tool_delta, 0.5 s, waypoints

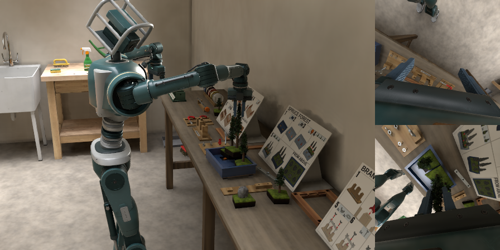R 242 604 1854, 0 100 0, 99 0 -12, 24. L -166 563 2195, 0 100 0, -54 0 84, 110. Base. Camera 877, 0 34 94, 100 0 0

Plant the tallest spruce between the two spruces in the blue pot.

R500501530500500500476 L500500500 B500500500
